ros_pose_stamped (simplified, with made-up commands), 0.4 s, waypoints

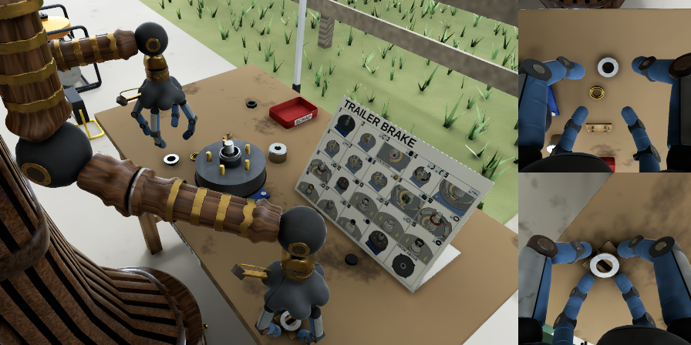R 322 -506 23, 0 0 -100, 100 -1 0, 58, tips 0 -39 179, 39 0 179, 0 38 179, -39 0 179. L 368 124 119, 0 -1 -100, -70 72 0, 97, tips 0 64 179, 51 0 179, 0 -53 179, -54 0 179. Base. Camera 22 -794 797, 45 60 -66, 81 -59 0
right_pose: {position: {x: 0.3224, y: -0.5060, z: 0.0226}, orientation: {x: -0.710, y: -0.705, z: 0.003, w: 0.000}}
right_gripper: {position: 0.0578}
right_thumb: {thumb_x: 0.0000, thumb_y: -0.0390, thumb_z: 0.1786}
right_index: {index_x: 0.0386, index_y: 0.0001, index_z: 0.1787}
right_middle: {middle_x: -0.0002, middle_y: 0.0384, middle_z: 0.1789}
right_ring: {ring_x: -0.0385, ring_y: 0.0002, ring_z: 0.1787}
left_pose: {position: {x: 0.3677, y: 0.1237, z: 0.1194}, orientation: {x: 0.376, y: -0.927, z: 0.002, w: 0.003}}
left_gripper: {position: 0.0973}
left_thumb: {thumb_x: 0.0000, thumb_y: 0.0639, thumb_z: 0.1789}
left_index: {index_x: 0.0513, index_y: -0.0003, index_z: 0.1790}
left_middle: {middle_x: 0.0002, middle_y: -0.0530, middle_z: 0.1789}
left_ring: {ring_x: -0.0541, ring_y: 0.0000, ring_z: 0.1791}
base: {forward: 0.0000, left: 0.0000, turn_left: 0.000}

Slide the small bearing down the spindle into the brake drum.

right_pose: {position: {x: 0.3225, y: -0.5061, z: 0.0225}, orientation: {x: -0.710, y: -0.705, z: 0.004, w: 0.000}}
right_thumb: {thumb_x: 0.0000, thumb_y: -0.0388, thumb_z: 0.1786}
right_index: {index_x: 0.0381, index_y: 0.0001, index_z: 0.1787}
right_middle: {middle_x: -0.0002, middle_y: 0.0380, middle_z: 0.1785}
right_ring: {ring_x: -0.0389, ring_y: 0.0002, ring_z: 0.1789}
left_pose: {position: {x: 0.3648, y: 0.1315, z: 0.0544}, orientation: {x: 0.377, y: -0.926, z: 0.002, w: 0.000}}
left_gripper: {position: 0.0680}
left_thumb: {thumb_x: 0.0000, thumb_y: 0.0443, thumb_z: 0.1789}
left_index: {index_x: 0.0403, index_y: -0.0003, index_z: 0.1790}
left_middle: {middle_x: 0.0002, middle_y: -0.0415, middle_z: 0.1789}
left_ring: {ring_x: -0.0415, ring_y: 0.0000, ring_z: 0.1792}
